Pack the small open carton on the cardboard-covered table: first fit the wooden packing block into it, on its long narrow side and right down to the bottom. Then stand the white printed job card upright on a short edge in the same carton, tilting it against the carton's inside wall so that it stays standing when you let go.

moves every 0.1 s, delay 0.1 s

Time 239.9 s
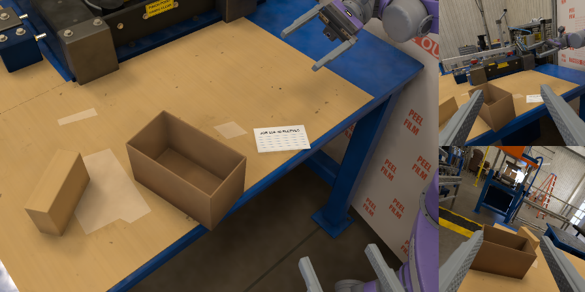C551 R541636421425507434436466569080e630596376 L539628311477507597597506522080e634597309

hold
R500496500 L500496500
R499488500e499490500 L499488500e499490501
R498480500500500501500e497479501 L499480500500500501500e498480501
R497475500e495474501 L497475500e497475502
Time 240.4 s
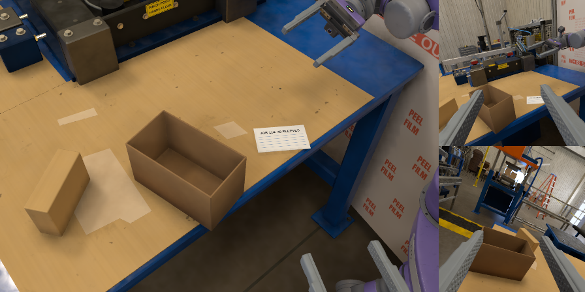C551 R541632421425507434436465569080e630595375 L539624311477507597597507522080e634596309

R496478501e495476500 L496478501e497477502
R500482500e494478500 L500482500e496480503
R503489500e494481501 L503489500e496483503
R503498500500500499500 L503498500500500499500
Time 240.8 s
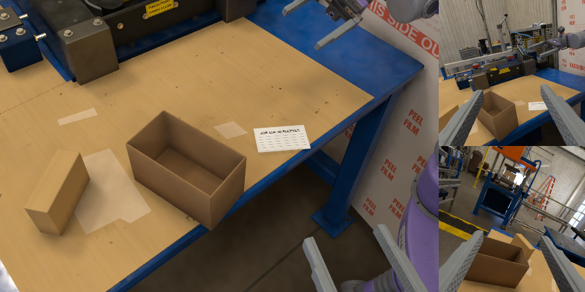C551 R540623421425506434436465569080e628585375 L538615311477507597597507522080e633586310

R501503500
hold
hold
hold
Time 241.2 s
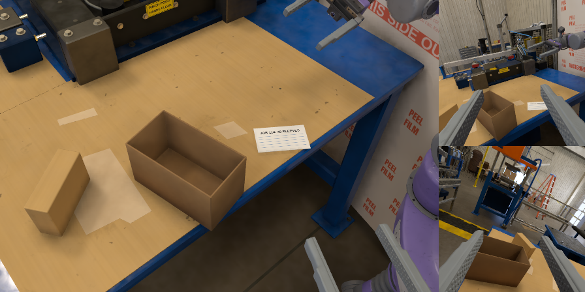C551 R541624421425507434436466569080e627582375 L539615311477507597597506522080e632584311

R487502498501500498500 L496500500
R477506495501500496500
R466510492502500494500
R457513489504501492500
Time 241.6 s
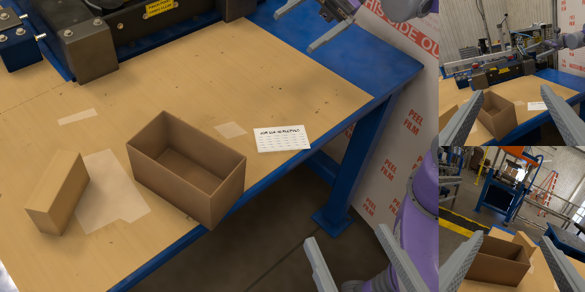C551 R534625419426511434435467568080e627582376 L538615311477507597597506522080e632584311

R450515488504501490500
R448517487504502490500
R447517488504502490500
R449517488504501490500
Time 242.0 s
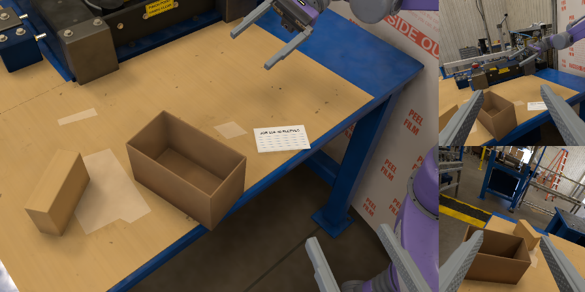C551 R513632414427525436431473567080e625582382 L538615311477507597597506522080e632584311

R449518488504501490500
R449519488504502491500
R449520488504502491500
R449520488504502490500
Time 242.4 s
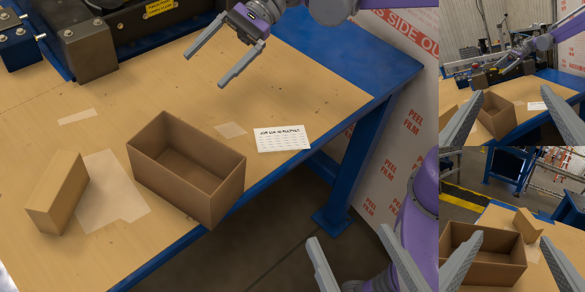C551 R491640409431538438428479567080e616583390 L539615311477507597597506522080e632584311

R450520488504501490500
R450520488504501491500
R450522489504502491500
R450522489504502491500
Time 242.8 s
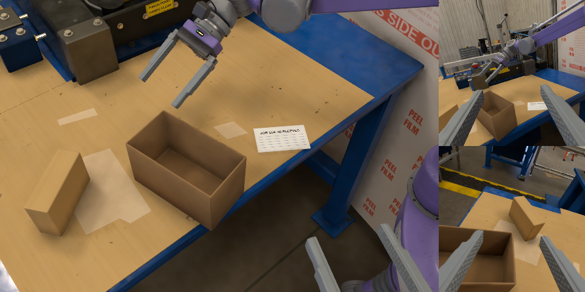C551 R469649403437551442427486567080e600587396 L539615311477507597597506522080e632584311

R451522488504501491500
R451522488504501491500
R451523488504501491500
R452523488504501491500
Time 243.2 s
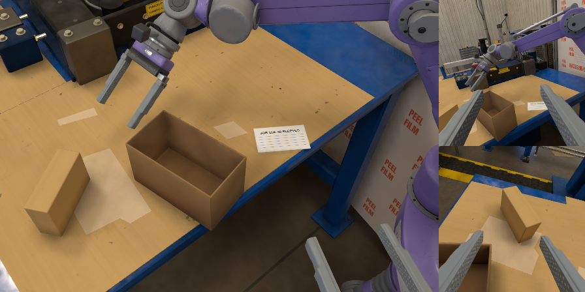C551 R448659398444563446426492567080e582597400 L539615311477507597597506522080e632584311

R453523489503502491500
R455523490503502492500
R465518492503501494500
R477512494502500496500
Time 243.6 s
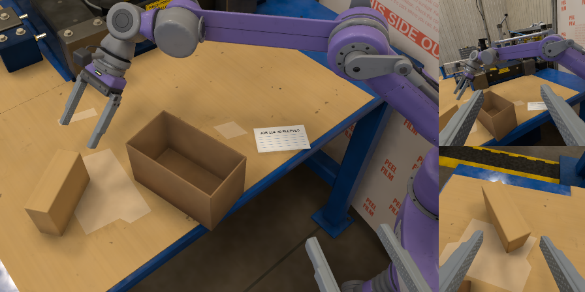C551 R428669394453572450427499568080e561616401 L538615311477507597597506522080e632584311

R489506498
R497501499500501500500
R500499500
hold
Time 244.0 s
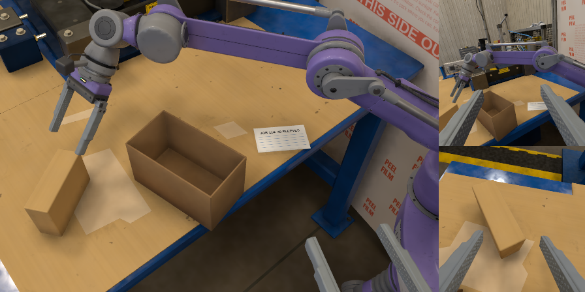C551 R424671392455574451427500568080e554628401 L539615311477507597597507522080e632584311

R499501500
R499506497500498500500
R498513493500497500500
R497520489500496500500
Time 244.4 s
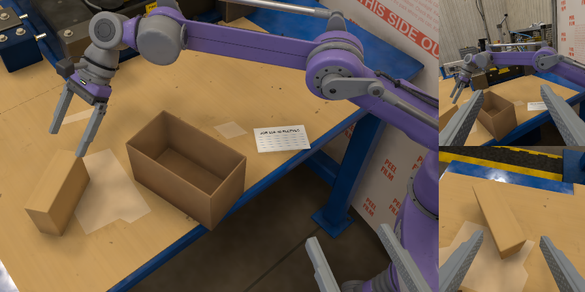C551 R423673392455574450426500567080e553628401 L539615311477507597597507522080e632584311

R496523487500496500500
R495520490
R495514494
R497507497
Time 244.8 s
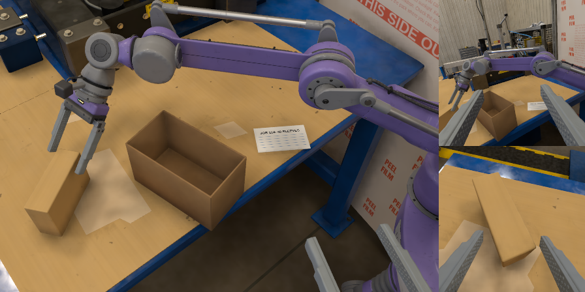C551 R421682387457574448423500564080e551633400 L538615311477507597597506522080e632584311

hold
hold
R500500500500500500460
R500500500500500500460
R500500500500500500460
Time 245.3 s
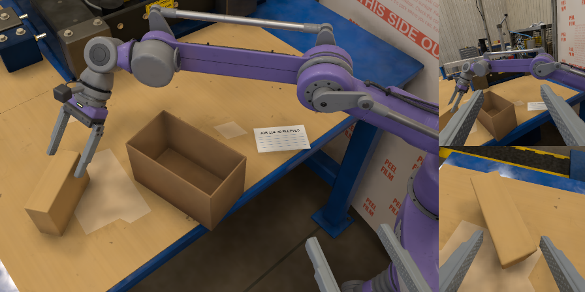C551 R421683387457574448423500564080e550635399 L539615311477507597597506522080e632584311

R500500500500500500460
R500500500500500501460
R500500500501500500490
R500501500501500500490
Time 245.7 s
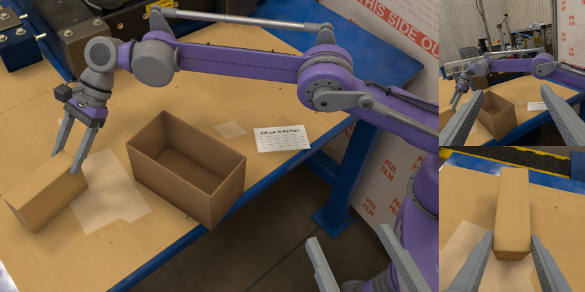C551 R421683386457574448423500564050e550635400 L539615311477507597597506522080e632584311

R499501500500500500490
hold
hold
hold
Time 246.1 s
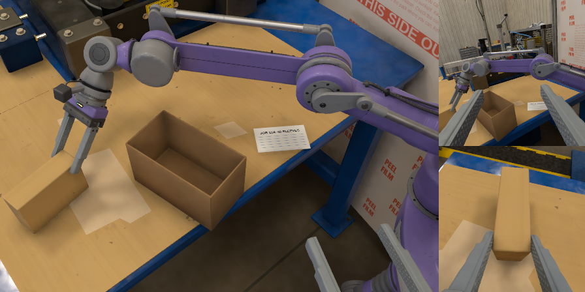C551 R421683386458574448423500563050e550636400 L539615311477507597597507522080e632584311

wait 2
R501500499501503501500
R504500497501505501500
R510500493500509500500
R515500490500512499500
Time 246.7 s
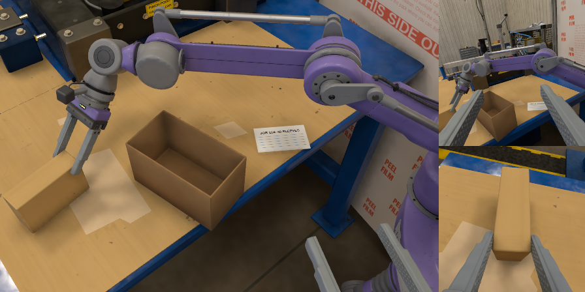C551 R422683386454574451426499568050e552630399 L539615311477507597597507522080e632584311

R519500488500515499500
R522500487500517500500
R521500487500516500500
R518501489499513499500
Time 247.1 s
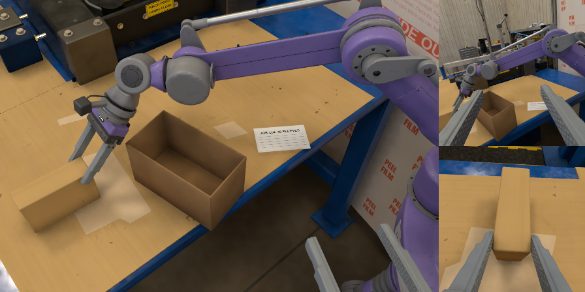C551 R431683381444574464445499583050e564611393 L539615311477507597597506522080e632584311

R512501493499509499500
R507501495499505500500
R503501497500502500500
R501501499500501500525
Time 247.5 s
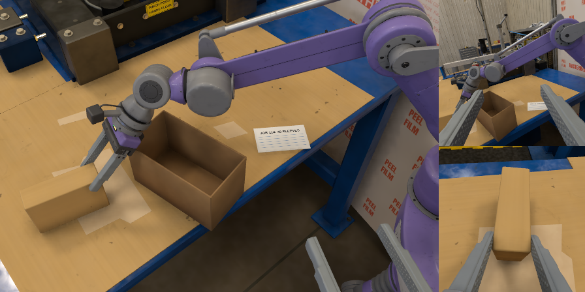C551 R435683378440574470455500590050e570604389 L539615311477507597597507522080e632584311

hold
hold
hold
hold
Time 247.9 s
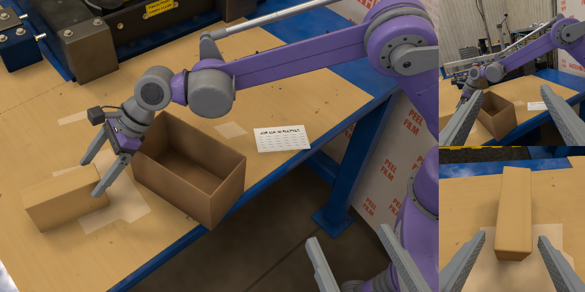C551 R436683378440574471456500590075e571604389 L539615311477507597597506522080e632584311

hold
R493501498501500497500
R486504494503500494500
R477507489504500491500
R471508486505500489500
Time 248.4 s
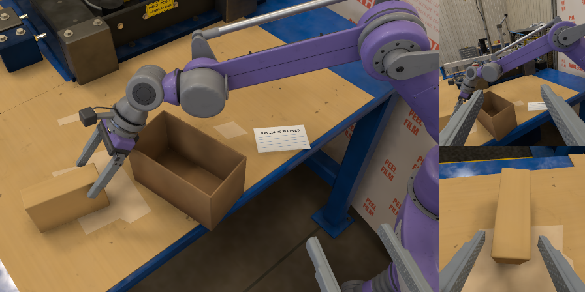C551 R433684377443577472456500590075e568607389 L539615311477507597597507522080e632584311

R475507488505500490500
R483505491504500493500
R492502496
hold
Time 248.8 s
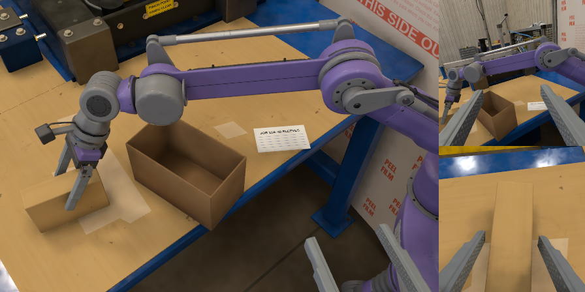C551 R422686372455586477456500590075e555623385 L538615311477507597597506522080e632584311

R500499500500500500500
R500500500500500500460
R500501500500500500460
R500500500500500500460
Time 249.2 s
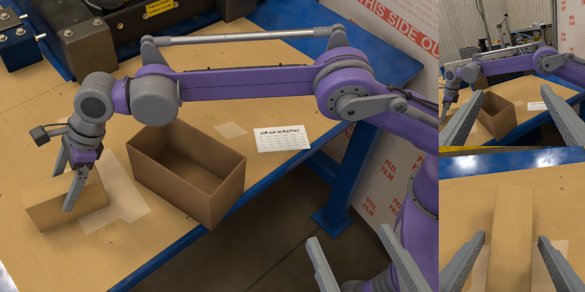C551 R422686371455587478456500590075e554625385 L539615311477507597597507522080e632584311

R500500500500500500460
R500500500500500500460
R500501500500500500490
R500501500500500500490
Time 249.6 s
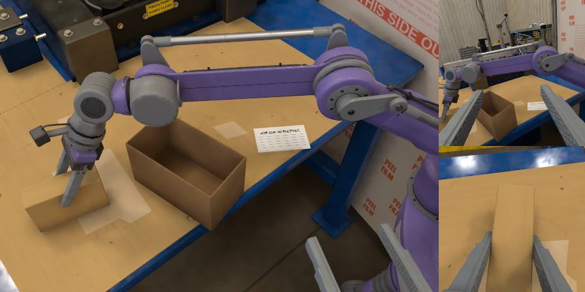C551 R422686371456587478456500590050e554625385 L539615311477507597597506522080e632584311

R500501500500500500490
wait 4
R502492499500499500500
R504482498500497500500
R512471495500491500500
